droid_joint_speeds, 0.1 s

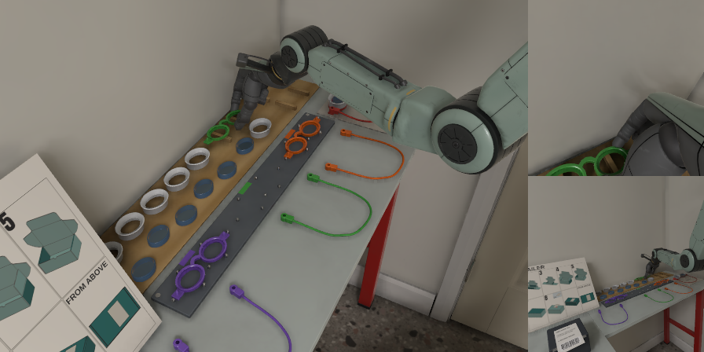R joints 22 19 75 -1 -51 37, 714 -215 776, 30 25 -92, 63 -78 -1, 24, tips 20 25 149, 20 85 150, 8 52 79, -13 49 71. Torso joints 655. Base. Camera 218 587 1428, 36 -66 -66, -88 -47 0

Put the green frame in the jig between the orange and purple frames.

[0.00, 0.00, 0.10, 0.00, -0.09, 0.00, 0.92, 0.000, 0.000, 0.000, 0.000, 0.000, 0.000, 0.000, 0.000, 0.000, 0.000, 0.000, 0.000, 0.000, 0.000, 0.000, 0.00]
